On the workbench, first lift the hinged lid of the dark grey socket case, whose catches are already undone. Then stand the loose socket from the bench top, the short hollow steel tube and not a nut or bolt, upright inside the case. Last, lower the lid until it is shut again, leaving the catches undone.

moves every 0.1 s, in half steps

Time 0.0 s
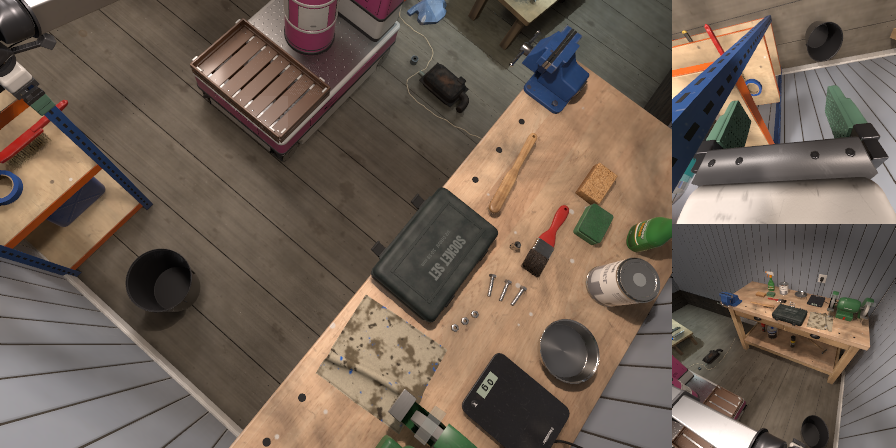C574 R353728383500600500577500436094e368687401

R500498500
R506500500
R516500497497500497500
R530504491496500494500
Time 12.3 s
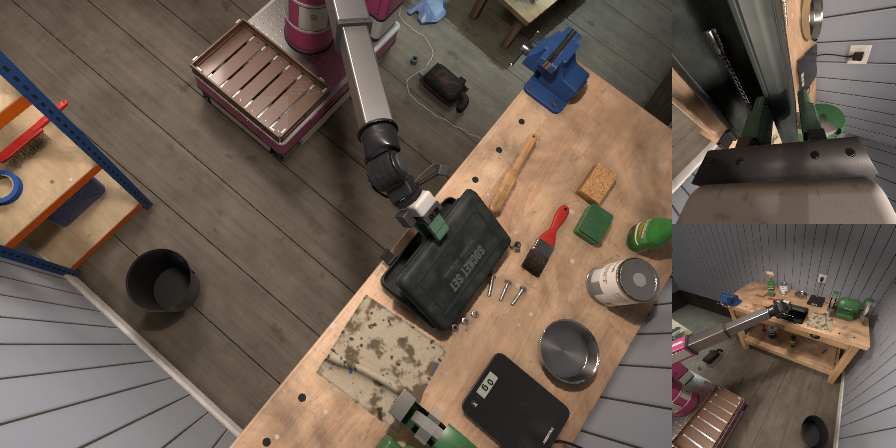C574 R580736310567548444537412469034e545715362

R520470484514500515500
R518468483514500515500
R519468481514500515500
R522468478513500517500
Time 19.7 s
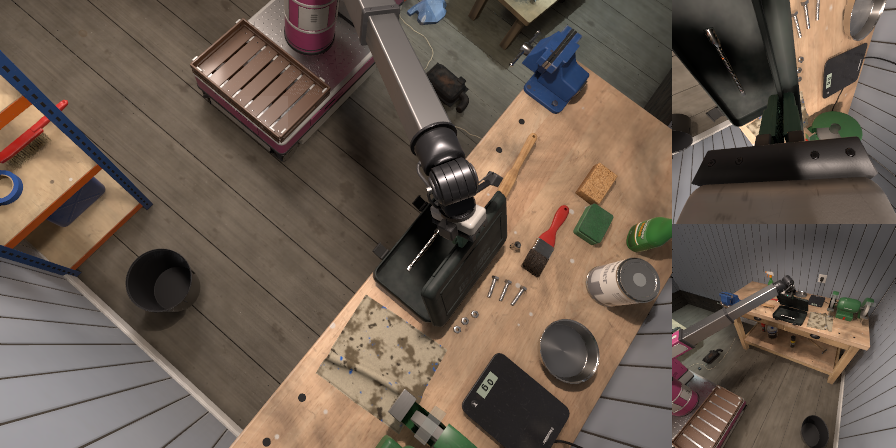C574 R589720303538587468566450444005e564684343

R506490496
R504490495503500503500
R504490495504500506500
R504490493504500506500
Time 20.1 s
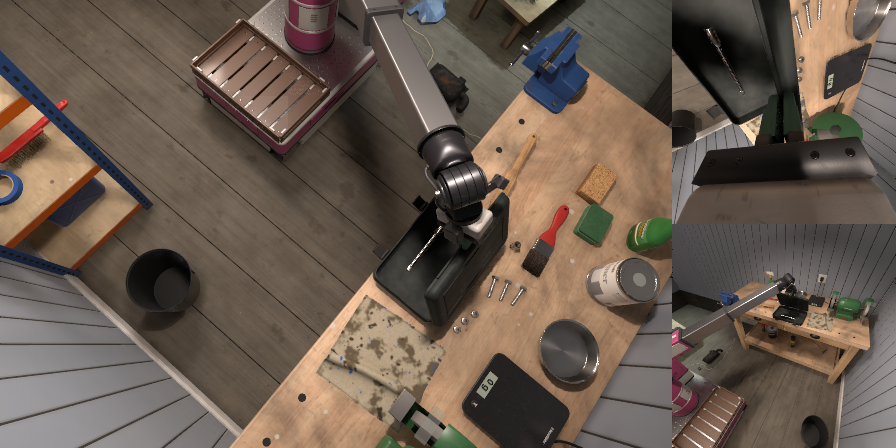C574 R590719302535589470568454443005e567682341

R504490495504500506500
R506490494
R506490494503500503500
R506490496504500506500
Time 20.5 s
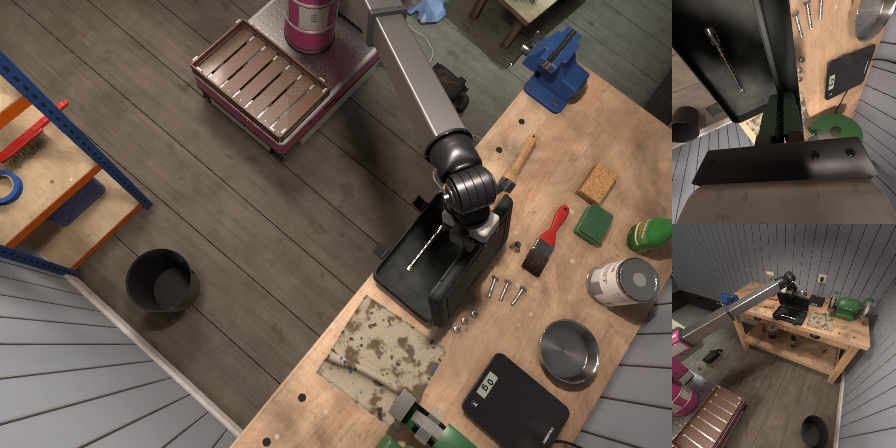C574 R592717301533591473569457442005e570680338

R504490495504500506500
R504490495504500506500
R506490496
R508490494503500503500
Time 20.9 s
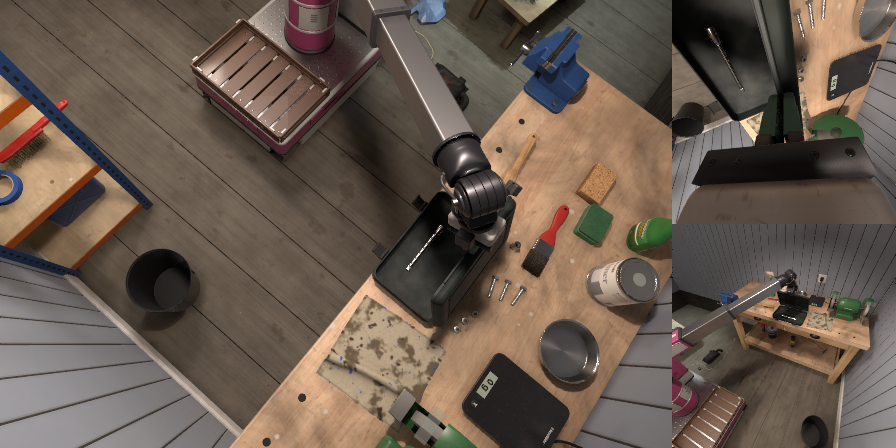C574 R593717300529592475571462441005e573678335

R506490496505500504500
R506490496504500506500
R506492496505500504500
R506492494503500503500
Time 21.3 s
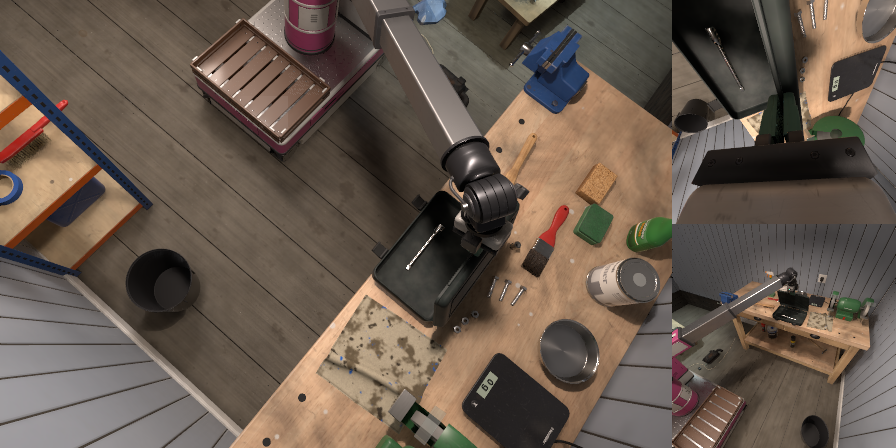C574 R595716298526594478572466439005e576677333

R506492494503500503500
R506492494504500506500
R506492494504500506500
R504492495505500504500
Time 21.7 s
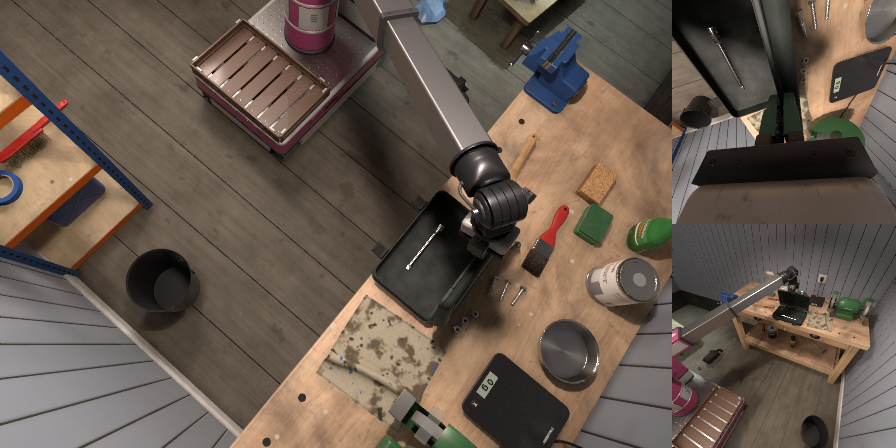C574 R597715297522596481573471438005e579675330

R504492495503500503500
R504492495503500503500
R506492494505500504500
R506492494504500506500
